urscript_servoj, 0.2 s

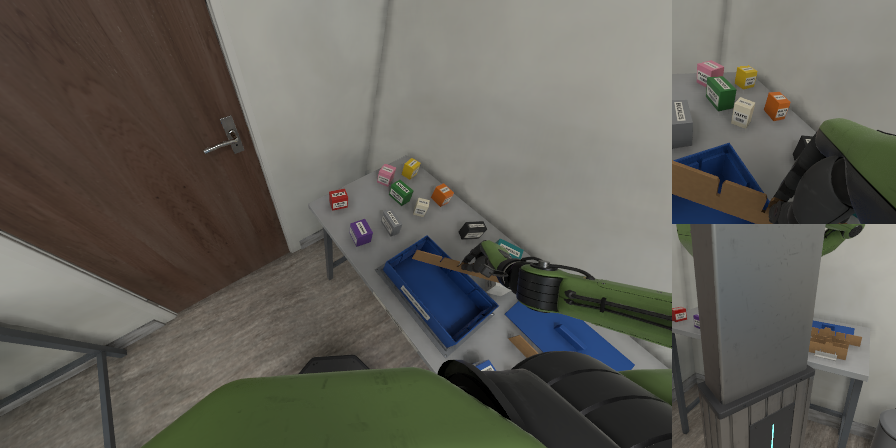R joints -48 87 123 -39 116, 377 -371 144, 15 22 -97, 89 -45 4, 0, tips 15 40 124, 16 53 126, 6 45 63, -10 43 56. Torso joints 821. Base. Head -3 56. Camera 121 -4 745, 56 -3 -83, -6 -100 0
servoj([-0.8464, 1.5135, 2.1493, -0.6804, 2.0315])
rq_move(255)
set_thumb([0.015, 0.040, 0.124])
set_index([0.016, 0.053, 0.126])
set_middle([0.006, 0.045, 0.063])
set_ring([-0.010, 0.043, 0.056])
set_torso([0.821])
set_base([0.000, 0.000, 0.0000])
set_head([-0.0586, 0.9743])

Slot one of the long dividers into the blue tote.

servoj([-0.8474, 1.5151, 2.1497, -0.6821, 2.0327])
set_thumb([0.016, 0.050, 0.121])
set_index([0.018, 0.043, 0.122])
set_torso([0.820])
set_base([0.000, 0.000, 0.0502])
